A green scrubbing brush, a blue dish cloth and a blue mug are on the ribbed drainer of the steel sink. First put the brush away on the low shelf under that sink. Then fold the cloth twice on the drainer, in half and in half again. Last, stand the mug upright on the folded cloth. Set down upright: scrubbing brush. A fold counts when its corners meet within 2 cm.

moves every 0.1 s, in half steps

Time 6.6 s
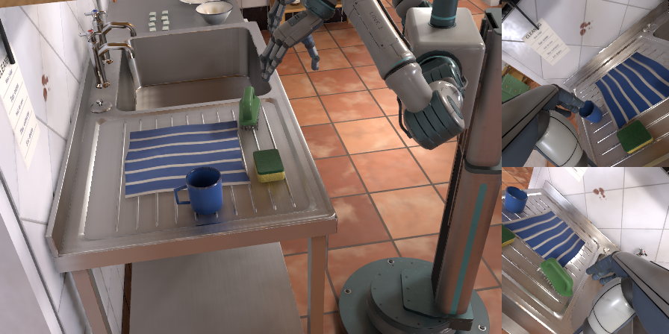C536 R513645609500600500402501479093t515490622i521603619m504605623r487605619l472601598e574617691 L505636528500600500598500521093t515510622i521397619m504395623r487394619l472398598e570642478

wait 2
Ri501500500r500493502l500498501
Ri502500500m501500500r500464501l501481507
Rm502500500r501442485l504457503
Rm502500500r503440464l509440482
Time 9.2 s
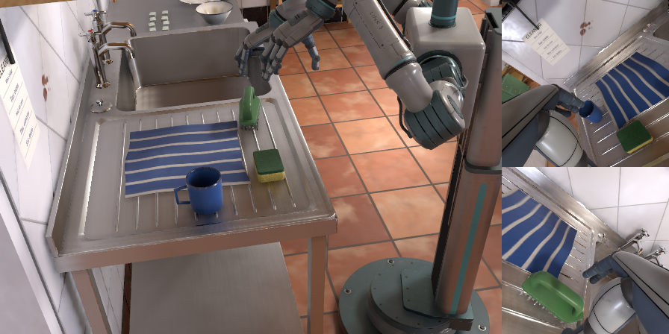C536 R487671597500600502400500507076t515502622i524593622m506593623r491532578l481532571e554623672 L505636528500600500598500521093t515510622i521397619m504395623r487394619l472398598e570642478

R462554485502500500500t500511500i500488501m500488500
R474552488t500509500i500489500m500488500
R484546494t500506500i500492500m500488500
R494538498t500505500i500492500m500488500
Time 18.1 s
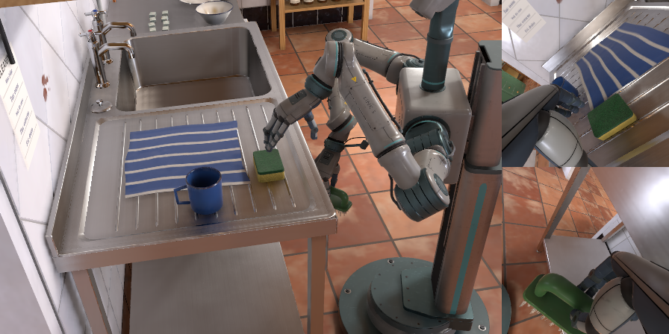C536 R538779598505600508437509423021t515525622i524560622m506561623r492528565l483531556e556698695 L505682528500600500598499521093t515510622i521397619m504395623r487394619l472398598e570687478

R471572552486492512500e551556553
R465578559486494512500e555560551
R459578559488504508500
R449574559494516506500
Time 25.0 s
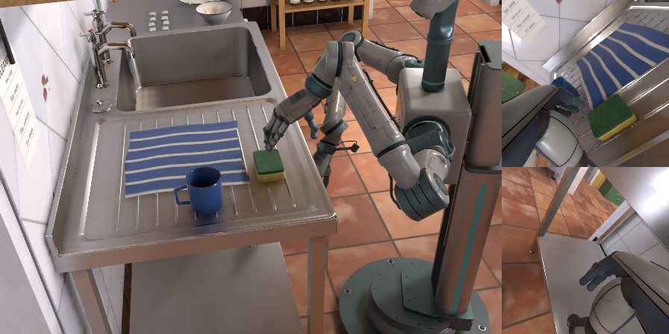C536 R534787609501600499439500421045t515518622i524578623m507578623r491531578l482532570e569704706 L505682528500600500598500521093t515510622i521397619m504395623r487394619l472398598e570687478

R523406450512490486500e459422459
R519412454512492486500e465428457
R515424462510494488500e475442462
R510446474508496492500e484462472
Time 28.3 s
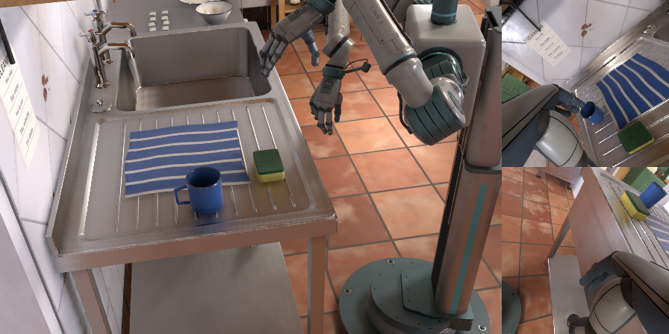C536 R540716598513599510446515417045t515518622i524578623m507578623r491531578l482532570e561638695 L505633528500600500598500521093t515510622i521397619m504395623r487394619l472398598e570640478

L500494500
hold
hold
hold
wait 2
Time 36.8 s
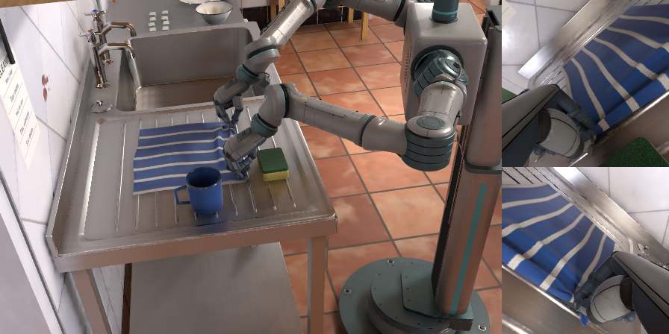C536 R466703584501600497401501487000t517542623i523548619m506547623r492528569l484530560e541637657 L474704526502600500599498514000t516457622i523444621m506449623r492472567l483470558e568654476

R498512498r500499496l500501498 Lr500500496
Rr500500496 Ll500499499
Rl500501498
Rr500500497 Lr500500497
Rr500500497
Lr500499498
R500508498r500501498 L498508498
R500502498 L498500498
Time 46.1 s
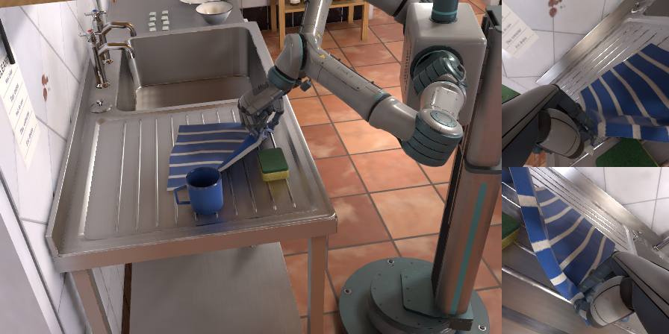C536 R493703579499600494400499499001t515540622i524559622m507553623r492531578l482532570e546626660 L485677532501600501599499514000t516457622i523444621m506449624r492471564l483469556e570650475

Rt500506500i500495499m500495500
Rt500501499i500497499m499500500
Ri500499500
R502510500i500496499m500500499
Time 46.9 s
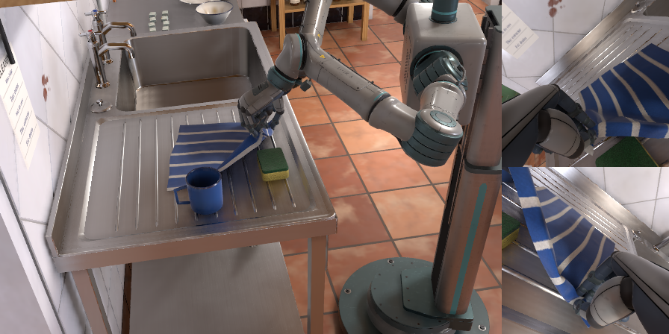C536 R493703579499600494400499499000t516539622i524552621m507552622r492531578l482532570e546626660 L485677532501600501599499514000t516457622i523444621m506449624r492471564l483469556e570650475

Rt503527486i496487495m498487493r500499496l501499496
Rt504532482i496485493m498484491r500499496
Rr500499496l502499496
Rr500499496l502500496
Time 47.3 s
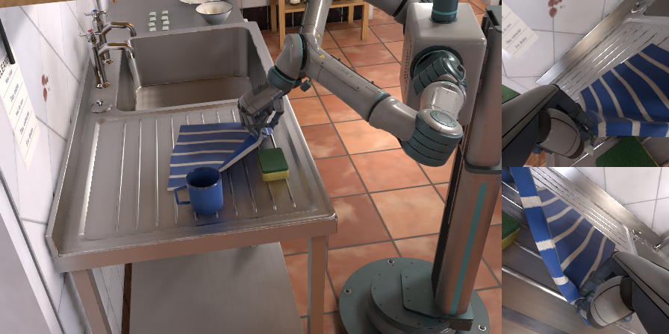C536 R493703578499600494400499499000t514540622i521552620m506551622r492530574l483531565e546626660 L485677532501600501599499514000t516457622i523444621m506449624r492471564l483469556e570650475

R500510502i498484493r500499496l501500496
Rr500499496l501499496
Rr500499496l500499496
Rr500499496
Rr500499496l500500498
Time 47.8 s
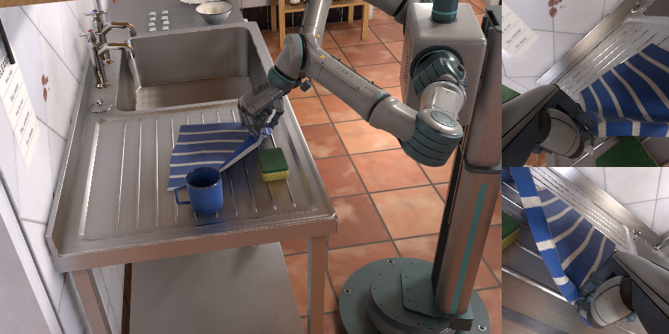C536 R493703578499600494400499499000t514540622i521552620m506551622r492528568l483530559e546626660 L485677532501600501599499514000t516457622i523444621m506449624r492471564l483469556e570650475

Rr500500496l500501498
hold
Rr500500497
Rr500500497
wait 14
R500504504
R500496506502500498500 L500500502
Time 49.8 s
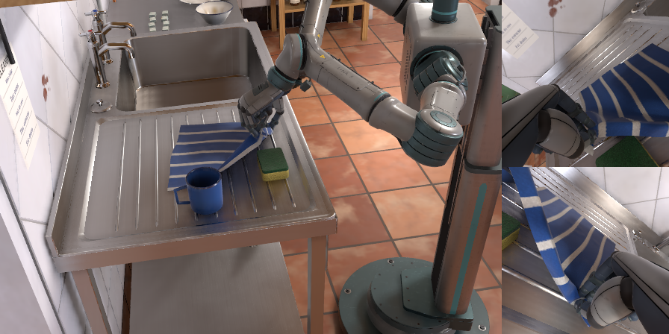C536 R493703579499600494400499499000t514540622i521552620m506551622r492528564l483531557e546626660 L485677532501600501599499514000t516457622i523444621m506449624r492471564l483469556e570650475

R498482508 L504500502
R496466508 L508500502
R494458514500496502500 L512500500
R492454518500492502500 L516500502
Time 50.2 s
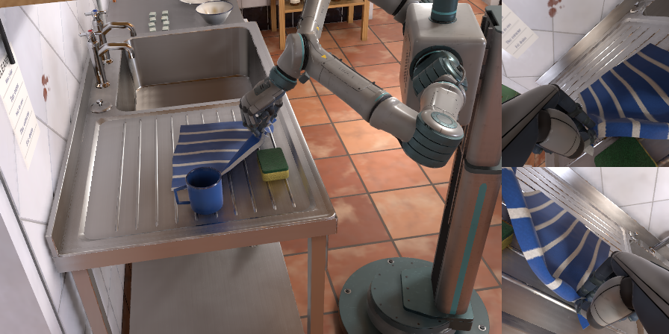C536 R492697581500600495400499498000t514540622i521552620m506551622r492528564l483531557e548624662 L486677532501600501599499514000t516457622i523444621m506449624r492471564l483469556e571651475

R490454524500488500500 L520500504
R490452528500486502500 L524500504
R490454526500486502500 L524500502
R488452522500486502500 L526500504
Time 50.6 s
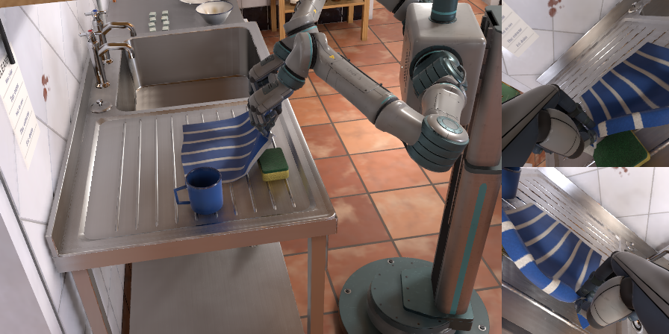C536 R490687586499600495401498488000t514540622i521552620m506551622r492528564l483531557e552621670 L491677533501600501599499514000t516457622i523444621m506449624r492471564l483469556e573653474

R488454516502488502500 L524500504
R488456514502490500500 L520500502
R492468508500492500500 L516502502
R494478506 L510502502
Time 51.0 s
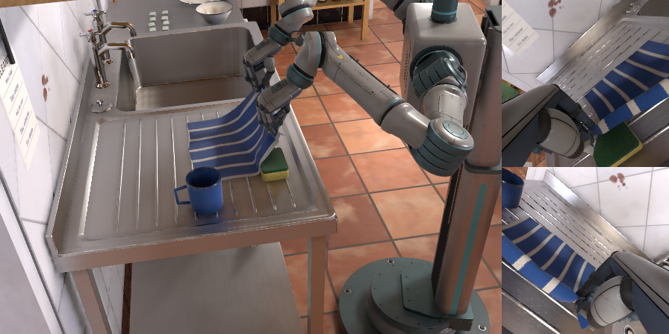C536 R488678589499600495402498481000t514540622i521552620m506551622r492528564l483531557e555620673 L495677533501600501599499514000t516457622i523444621m506449624r492471564l483469556e575655473

hold
L502500500
hold
R500500500 L500500500
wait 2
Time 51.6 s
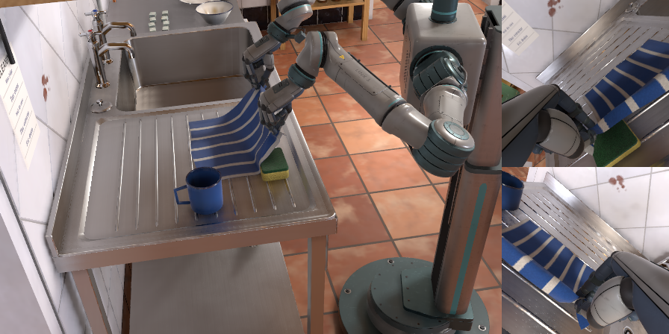C536 R487677589499600495402498480000t514540622i521552620m506551622r492528564l483531557e555620673 L496677534501600501599499514000t516457622i523444621m506449624r492471564l483469556e575655473

R494502500 L494502500
R486502500500498502500 L486502498
R472504498 L472504498
R458506497500498502500 L460504499
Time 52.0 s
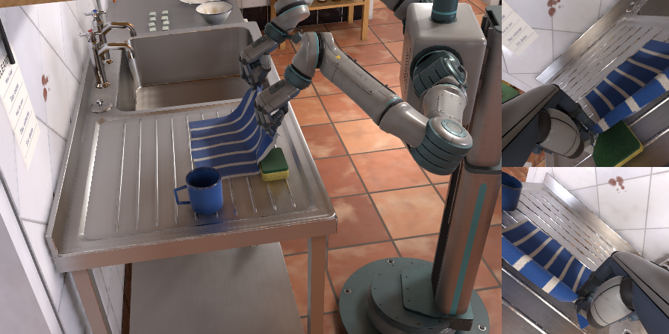C536 R484677589498600495402497479000t514540622i521552620m506551622r492528564l483531557e554621672 L493678533501600501599499514000t516457622i523444621m506449624r492471564l483469556e574654474

R446510497500498504500 L448508497498498502500
R438514497 L440514497
R438520497498498504500 L440520497500498502500
R442526497498498506500 L442524497
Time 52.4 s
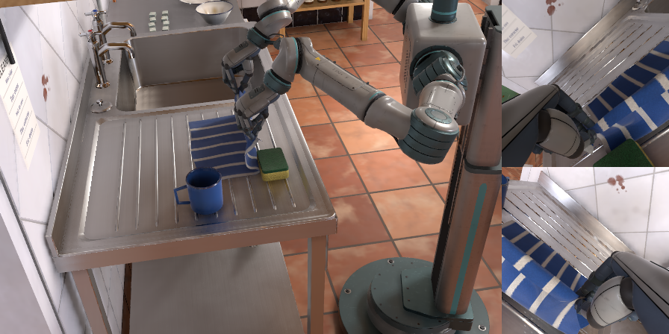C536 R472680588496600495403495478000t514540622i521552620m506551622r492528564l483531557e549625667 L481680533501600500599499515000t516457622i523444621m506449624r492471564l483469556e567649476

R444532497 L446530497500498502500
R448534497500500504500 L450534497
R452536497500498504500 L454536497502498500500e474502512
R456538497500498504500 L458536497e476502512
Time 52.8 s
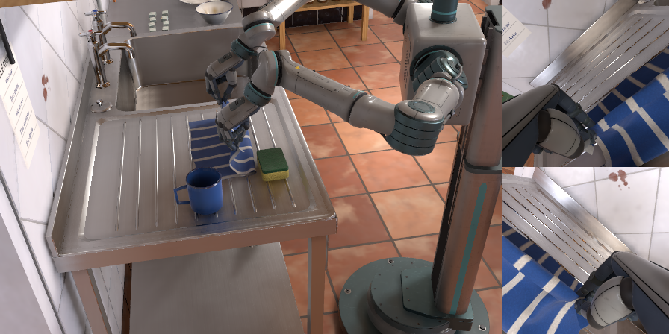C536 R460687587493600495403492477000t514540622i521552620m506551622r492528564l483531557e544632662 L470688532501600500599499516000t516457622i523444621m506449624r492471564l483469556e561647479

R462538499498500504500 L462536499500498502500e478498512
R466536499498500504500 L466536499e482498510
R472532500 L472534498500498502500e482502510
R476530498 L478530498
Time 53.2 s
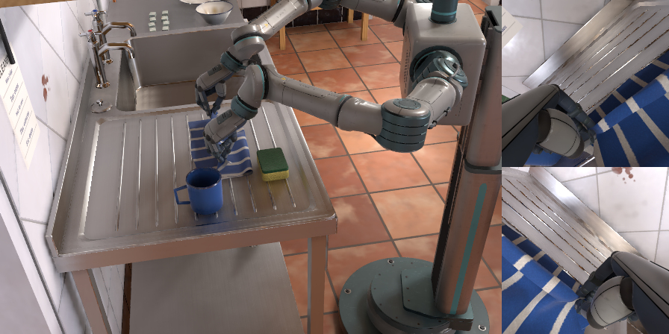C536 R452695587491599494403490477000t514540622i521552620m506551622r492528564l483531557e541639658 L462695531500600500598500518000t516457622i523444621m506449624r492471564l483469556e557647482

R482524498500500502500 L484522498
R490514498 L490514500
R496506500500500502500 L496508502
hold
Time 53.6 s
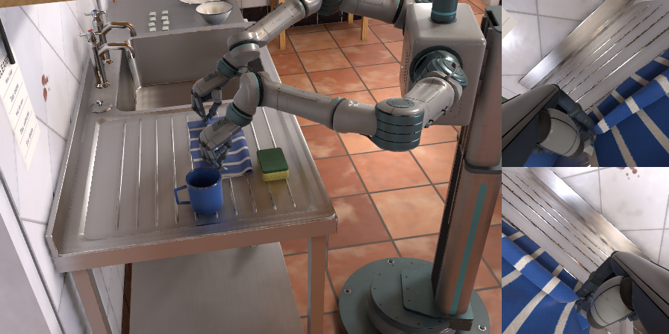C536 R449699587490599494403489476000t514540622i521552620m506551622r492528564l483531557e540641656 L460699531500600500598500518000t516457622i523444621m506449624r492471564l483469556e555647483

hold
hold
hold
Rt505530484i498485494m499487493r499501499 Lt504471483i498511496m498517490
R500500500t503515493i500497499m500498497r499500503l500500502 Lt501486492i500502499m499504496r499500503l500499503
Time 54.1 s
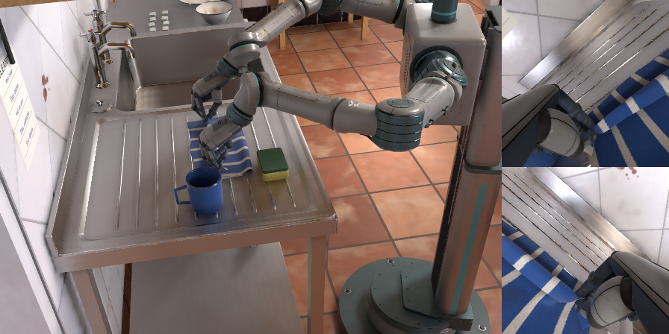C536 R449699587490599494403489476000t515540622i524551620m506551622r492529564l483531557e540641656 L460699531500600500598500518000t516457622i522444621m506449624r492471564l483469557e555647483

Rt501493499i501510502m500509499r499502510l500500507 Lt499508499i501490501m500489500r499499511l500501508
Rt500482501i500516503m500516500r500501508l500500509 Lt499520500i501487501m500480499r499499508l500500509
Rt500480501i500520502m500519501r500501505 Lt498524501i501485501m500480500r500499505l500500507
Rt500487501i500513501r500501503 Lt499516501i500492501r500499503
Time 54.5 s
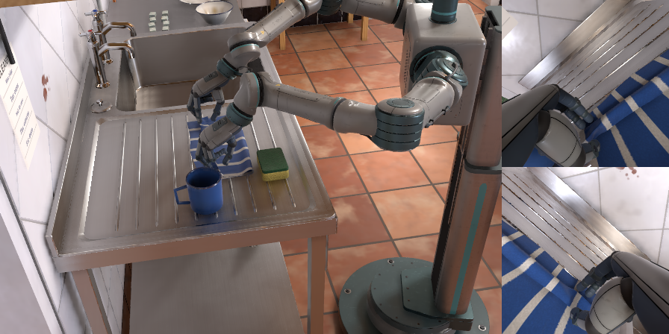C536 R449699587490599494403489476030t515524622i524569623m506569622r492530573l483531565e540641656 L460699531500600500598500518031t515475622i524429623m506429623r492470574l482469565e555647483

Rt500496500i500506500m500506501r500501503l500501502 Lt500505500m500496500r500499503l500499502
Rr500501503l500501502 Lr500499503l500499502
Rr500501503l500501502 Lr500499503l500499502
Rl500501504 Ll500499504
hold
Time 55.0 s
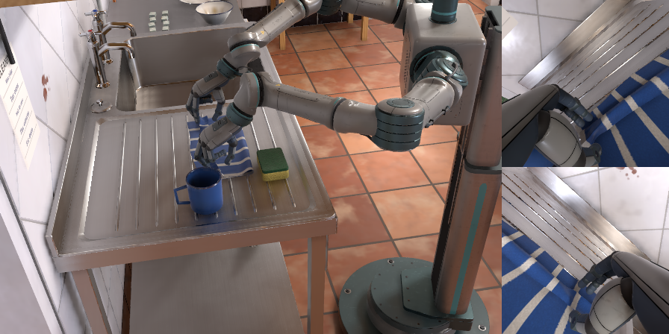C536 R449699587490599494403489476034t515523622i524572623m506572623r492531578l482532569e540641656 L460699531500600500598500518035t515477622i523428623m506428623r492468578l482468569e555647483

Rl500500503
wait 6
R500498500 L500498500
R500492500 L500492500
R500484500 L500484500
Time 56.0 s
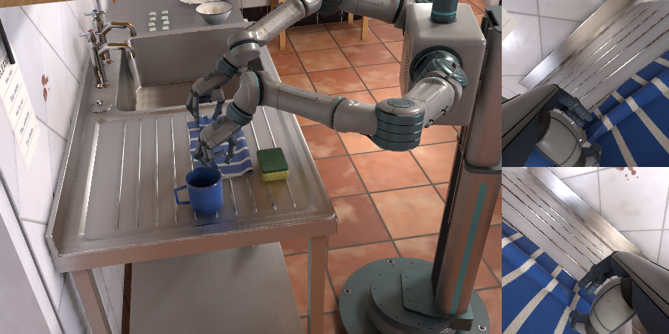C536 R449698587490599494403489476034t515523622i524572623m506572623r492532578l482532570e540641656 L459698531500600500598500518035t515477622i523428623m506428623r492468579l482468570e555647483

R500474500 L500472500
R500464500 L500464500
R500460500 L500462500
R500464500 L500466500
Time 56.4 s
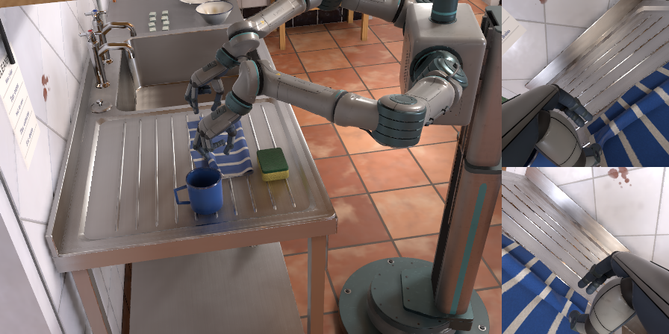C536 R449690587490599494403489477034t515523622i524572623m506572623r492532578l482532570e541638656 L460691531500600500598500518035t515477622i523428623m506428623r492468579l482468570e555645483

R500476500 L500476500
R500486500 L500486500
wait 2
L500500500
hold
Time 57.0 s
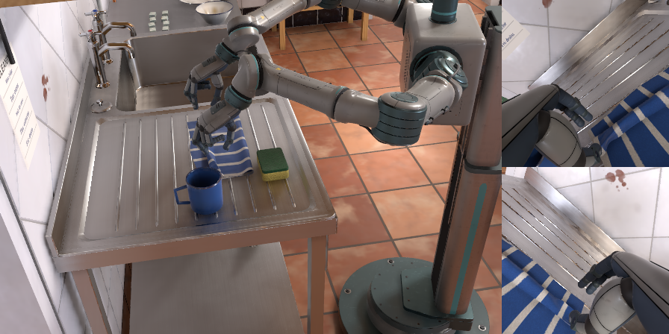C536 R449688587490599494403489476034t515523622i524572623m506572623r492532578l482532570e541637656 L459688531500600500598500518035t515477622i523428623m506428623r492468579l482468570e555644484

R500502498t500495500i500505500m500505500 L500502500500500502500t500505501i500495500m500495500
R500506496496500502500 L498506502502500506500
R500512492492502504500t500496500 L496514506506500512500t500504500
R498520486486506508500 L494524512510500520500
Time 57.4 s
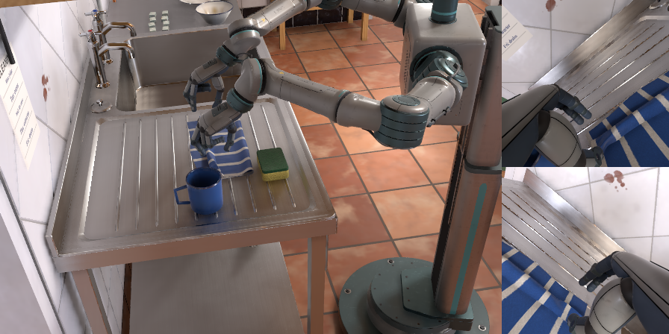C536 R449689585488599490403486478044t515518622i524577623m506577623r492532578l482532570e541638657 L459690532493600503598506518044t515482622i523423623m506423623r492468579l482468570e556645483

R498526482484506510500 L494530514512500526500
R500530482484506510500 L494532514514500528500
R500532486486506508500 L494536514512500524500
R498534492490504506500 L496536508508500514500
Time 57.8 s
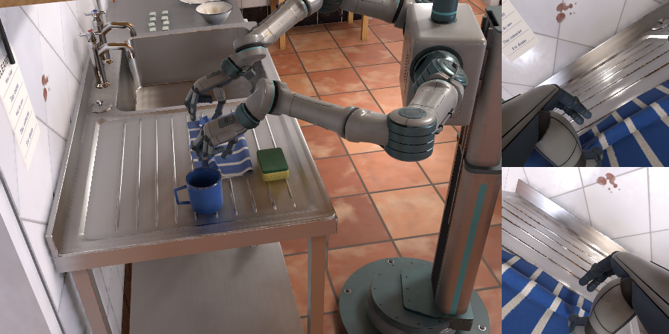C536 R449696581480596480404477485044t515518622i524577623m506577623r492532578l482532570e541641659 L457697535476596511596522519045t515482622i523423623m506423623r492468579l482468570e560650479

R494534494 L494534504504500506500
R488528496 L488526500
R482518496 L480520498
R474510498 L474510496
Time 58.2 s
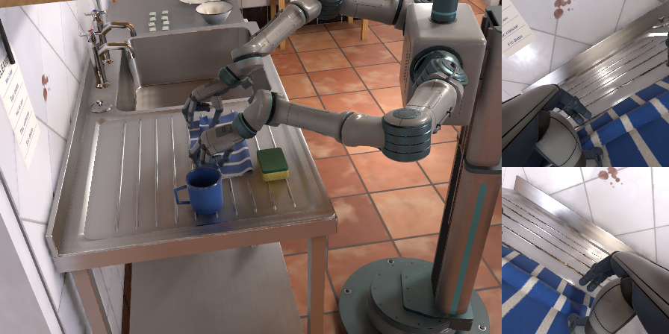C536 R446701581480596479404476485044t515518622i524577623m506577623r492532578l482532570e539645657 L453702536474596513595523520044t515482622i523423623m506423623r492468579l482468570e559651480

R470502496 L470504494
R466502497 L466502495
R466502495 L466502495500498502500
R466502495 L466502495
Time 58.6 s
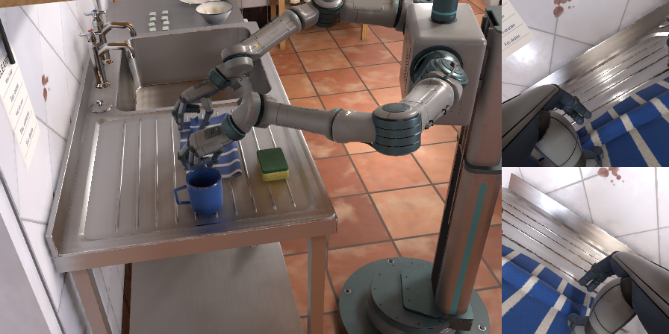C536 R439701580480596479404477485044t515518622i524577623m506577623r492532578l482532570e538649651 L446702534473596512595524520044t515482622i523423623m506423623r492468579l482468570e554650483

R466500497 L466500495500500502500e482500512
R466498497500500502500 L466498495500500502500e482502512
R470492496500502504500t499500500 L470492496t499501501
R478482496 L478480498500500504500
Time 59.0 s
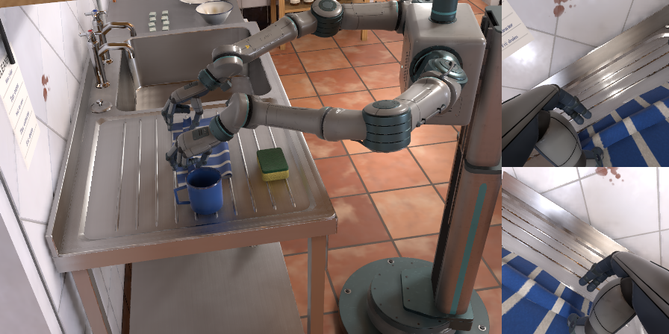C536 R432700579479595479404475486044t515518622i524577623m506577623r492532578l482532570e538653643 L440701533473595513595524520045t515483622i523423623m506423623r492468579l482468570e550649486

R488466498498500504500 L490466498
R498454500498500504500 L500454498t500499500
R502452502 L504452500498498502500
R504464500 L502462502
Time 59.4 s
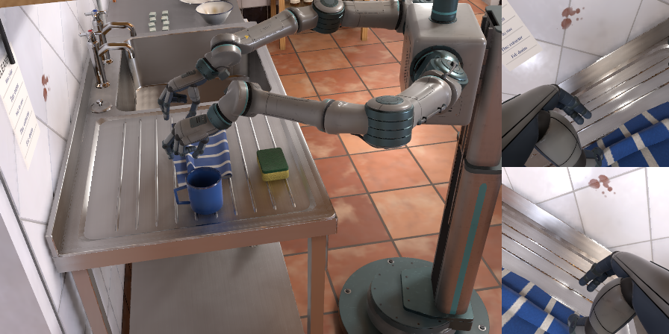C536 R431691579477595478405473486044t515518622i524577623m506577623r492532578l482532570e538650642 L439692533471595512594527520045t515482622i523423623m506423623r492468579l482468570e551647486

R502480500500500502500 L500480500500500502500
R500492500 L500492500
hold
L500500500
hold
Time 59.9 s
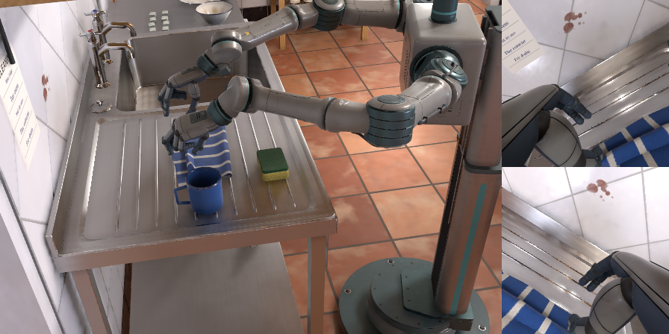C536 R432689579476595478405473486044t515518622i524577623m506577623r492532578l482532570e538648643 L439690533470595512594527520044t515482622i523423623m506423623r492468579l482468570e551646486

R502502502502500498500t500502500i500498500m500498500 L504502500500500498500t500497499i500503500m500501500
R512504506504502496500 L512506500498502494500t501492498i500506499m500504499r500501496l500501498
R526508512506504492500 L526510500496502490500t500499500i500502500m500502500r500500499l500500501
R544512521512508484500 L544514501494504482500l500500501
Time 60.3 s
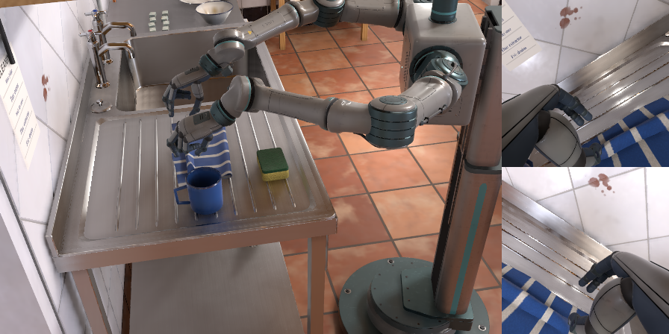C536 R436691581480596482403478487040t515520622i524575623m506575623r492532578l482532570e538646645 L444692533476596510596522519037t515478622i523426623m506425623r492469577l482468570e552646485

R554520525514510480500 L554520503492504478500
R550526523514508482500e504482524 L552526501492504478500t500501500i500499500
R538530517510506486500 L538530501494504482500
R522526510506504490500 L520528502
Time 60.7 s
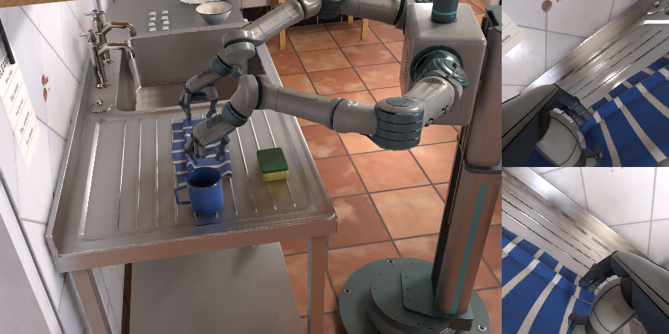C536 R446696586491599491401490492040t515520622i524575623m506575623r492532578l482532570e539642650 L454697534489599506598510515040t515480622i523425623m506425623r492468578l482468570e555646483

R508518504 L506520500
R502508500 L502508498500500498500
hold
R500500500 L500500500
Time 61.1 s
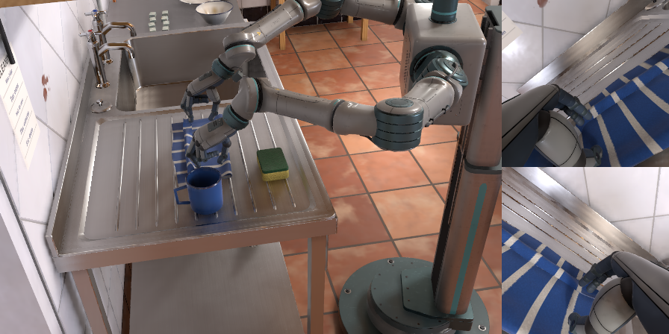C536 R446698586492599492401491492040t515520622i524575623m506575623r492532578l482532570e539642651 L454699533490599506598509515040t515480622i523425623m506425623r492468578l482468570e555647483

hold
hold
hold
R500508500 L500508500
R500516500 L500516502
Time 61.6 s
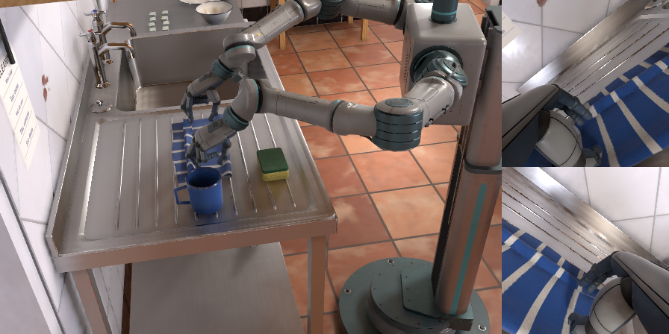C536 R446699586492599492401491492040t515520622i524575623m506575623r492532578l482532570e539642650 L454700533491599506598508515040t515480622i523425623m506425623r492468578l482468570e555647483

R500522500 L500522502
R500524500 L498522500
R500518500 L500516500
R500508500
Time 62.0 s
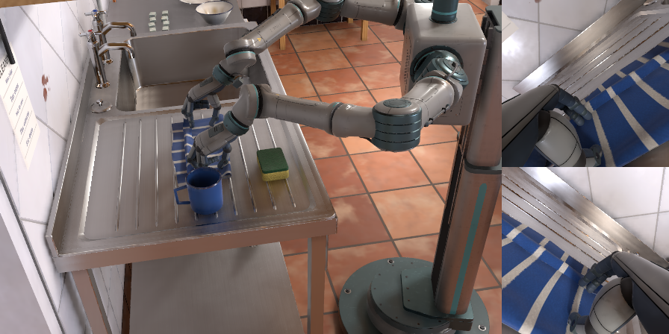C536 R446702586492599492401491492039t515521622i524575623m506575623r492532578l482532570e539644650 L454703534490599506598509515039t515479621i523425623m506425623r492468578l482468570e554647483

L500508498
Rt500499500
L498506498t500502501
hold
Lt500503501
Rt500498501
L498506500
Lt500503501
Rt501498501
Lt500504501
Rt501495501i500502500m500503500 Lt500507501i500497500m500497500
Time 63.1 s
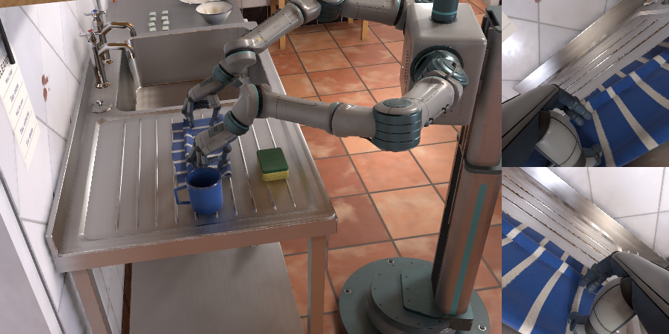C536 R446702586492599492401491492039t515521622i524575623m506575623r492532578l482532570e539644650 L454703534490599506598509515040t515479622i523425623m506425623r492468578l482468570e554647483

R496506498t501481500i500514500m500515500 L496506498t500521500i500486500m500485500
R494506498502500498500t501467498i500524497m500526500 L494506498500500498500t501532498i500476497m500474500
R492506498t501463496i500524496m500525500 L494508498t501540495i500476496m500475500
R492508498500500498500t500468493i500515496 L492508498500500498500t501531493
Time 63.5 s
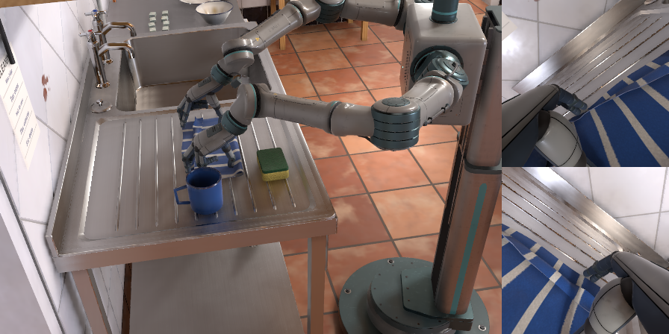C536 R445702586493600493401493492093t516487620i524600620m506601623r492532578l482532570e539645649 L453703533492599506599507515093t516515620i524400620m506398623r492468578l482468570e553647484

R492506500500500498500t500481494 L492506498500500498500t500518494
R492500500 L494500500t500506497
R494498500t500503502 L494498500500500500500t499493504
R494500498500500500500t499512505 L494500500t499487506
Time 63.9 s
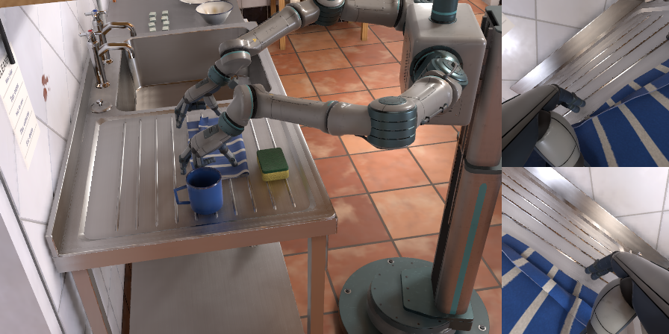C536 R444703586494600493401494492093t516477618i524603619m506605623r492532578l482532570e538646647 L452704533493600506599506515093t515521619i524397619m506395623r492468578l482468570e552647485

R492504500t499514505 L494504498500500498500t499487505
R492506500500500498500t499511503 L492506498t500490502
R492508500t499508502 L492508500t500491501
R490508498t498506501 L492506498
